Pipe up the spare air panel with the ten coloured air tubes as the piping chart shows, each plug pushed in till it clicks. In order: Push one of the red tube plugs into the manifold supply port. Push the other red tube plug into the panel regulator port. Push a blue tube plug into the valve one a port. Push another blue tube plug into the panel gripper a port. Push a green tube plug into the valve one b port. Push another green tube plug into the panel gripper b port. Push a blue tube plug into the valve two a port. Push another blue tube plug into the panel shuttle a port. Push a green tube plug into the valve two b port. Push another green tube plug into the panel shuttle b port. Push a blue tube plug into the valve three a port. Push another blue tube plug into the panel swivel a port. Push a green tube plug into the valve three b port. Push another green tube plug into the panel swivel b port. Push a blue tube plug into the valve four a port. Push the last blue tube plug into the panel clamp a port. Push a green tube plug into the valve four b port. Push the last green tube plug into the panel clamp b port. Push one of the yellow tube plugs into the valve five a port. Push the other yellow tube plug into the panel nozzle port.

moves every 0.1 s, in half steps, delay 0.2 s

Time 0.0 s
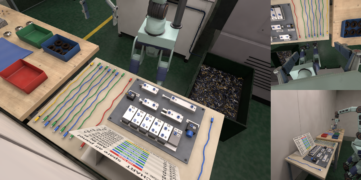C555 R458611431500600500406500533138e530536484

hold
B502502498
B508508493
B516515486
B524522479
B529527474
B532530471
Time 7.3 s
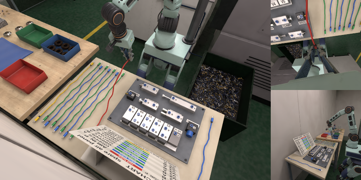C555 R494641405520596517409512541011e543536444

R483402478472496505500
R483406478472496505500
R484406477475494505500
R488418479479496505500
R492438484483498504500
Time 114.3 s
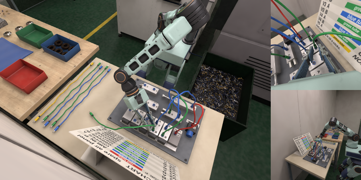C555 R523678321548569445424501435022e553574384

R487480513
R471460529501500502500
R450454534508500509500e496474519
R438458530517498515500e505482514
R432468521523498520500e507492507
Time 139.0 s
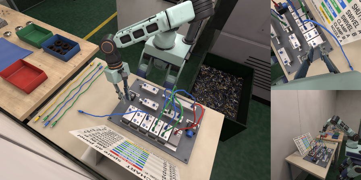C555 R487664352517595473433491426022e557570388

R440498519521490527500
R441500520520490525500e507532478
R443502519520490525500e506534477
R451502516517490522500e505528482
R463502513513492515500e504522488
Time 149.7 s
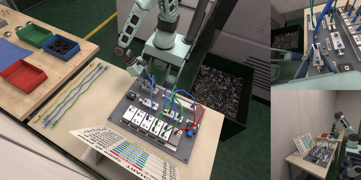C555 R530681383563572470459498409022e526553411

R462456516503502501500
R451450524511508502500
R450460526521516505500
R455474526527520508500
R460482522530524509500
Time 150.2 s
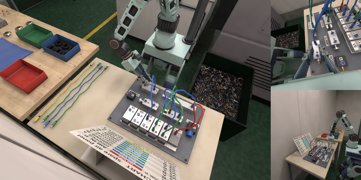C555 R519671388558577473451506413022e529547419

R463486520529524507500e526488509
R464488522529522507500
R462488523530522509500
R461488521530524509500
R461490521530524509500
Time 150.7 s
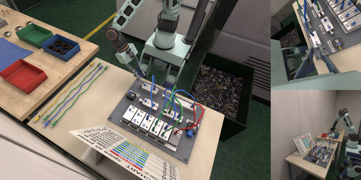C555 R509668394548586483434522428022e535544423

R461492521529522507500
R461496524529522507500
R460498522530524509500
R460500522530524509500e506518462
R459502521530522509500
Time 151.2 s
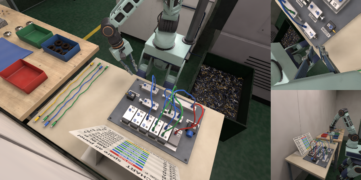C555 R498667401539592498418533453022e537545420

R457506522530522509500
R458506524529524507500
R459506525529524507500
R456508525528522510500
R454508524530522509500e486544447
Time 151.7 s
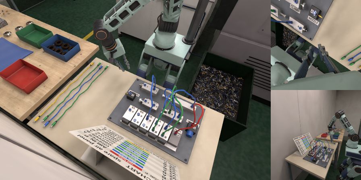C555 R485668408533593517408536485022e536552408

R455510523530522509500e482550445
R456512525530524509500e480552449
R459514525528524510500e474554455
R455516526528524510500e470560455
R454516524529522507500
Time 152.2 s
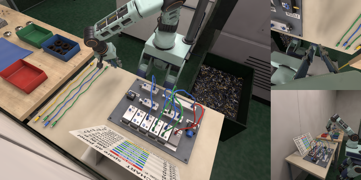C555 R474671415532589534405529512022e530565395

R454518524529522507500
R455520523528522510500
R452522525528524510500
R450526526530524509500
R452532530529522507500e448582484
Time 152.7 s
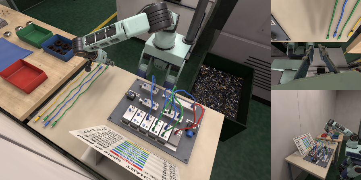C555 R461675422535580549409516539022e519583386

R461536528524520508500e454578490
R474540525517514508500
R487540521511508505500
R498524511
hold
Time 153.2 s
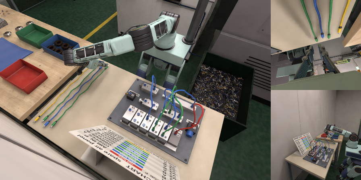C555 R453685429539571559416501555022e507601384

R500500500
R500500500500500500500
hold
R500504500
R502518506499494503500
R503534512498488504500
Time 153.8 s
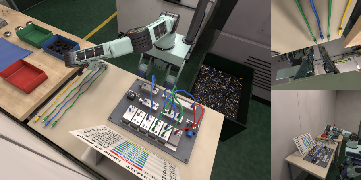C555 R452686430539571559416501555022e507602384

R507536514498490501500
R506532513500494500500
R503520508
R501506502
hold
